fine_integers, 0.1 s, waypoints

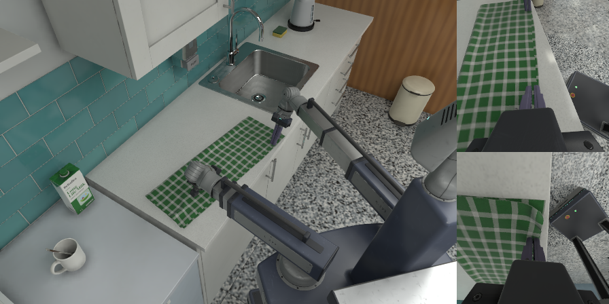R 672 44 16, -21 29 -93, -81 -58 0, 2. L 480 315 49, 35 -50 -79, -81 -59 0, 4. Camera -328 482 1123, 66 -15 -74, -22 -98 0
67224,4442,1622,-26125,13369,4834,189,48028,31545,4897,24247,-12374,8210,400

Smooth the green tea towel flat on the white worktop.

67253,4434,1453,-26172,13404,4832,700,52785,25347,3897,24365,-12360,8071,700
